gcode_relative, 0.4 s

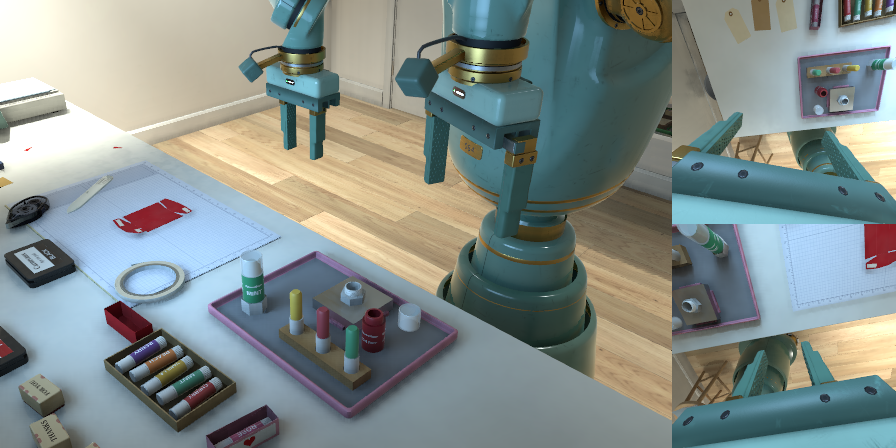R 420 -73 907, 1 1 -100, 38 -93 0, 48. L 412 338 1012, 0 0 -100, 0 -100 0, 110. Camera 765 790 1297, -37 -79 -50, -91 42 1

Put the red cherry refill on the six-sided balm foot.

T1 G91 G1 X-0.9 Y-14.2 Z4.6 A0.2 B-0.2 C2.5 S47.5
